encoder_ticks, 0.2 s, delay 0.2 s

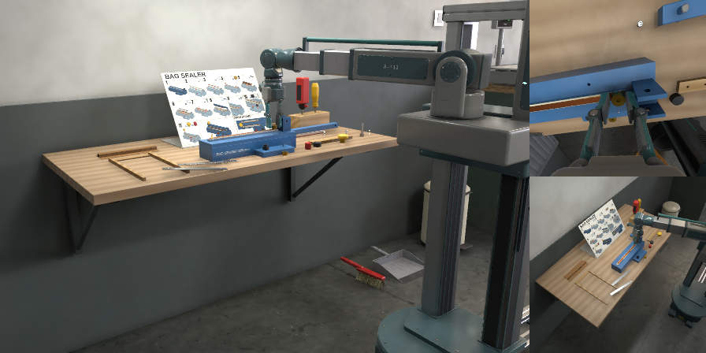R joints 71 92 88 87 0 -92 -153, 260 -598 912, 0 0 -100, -99 14 0, 26. Torso joints 630. Base. Camera 1324 870 1227, -55 -79 -27, -82 57 -1
2852,3092,88,87,2048,1003,309,26,630,0,0,2048

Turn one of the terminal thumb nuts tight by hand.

2854,3092,88,86,2048,1003,139,26,630,0,0,2048
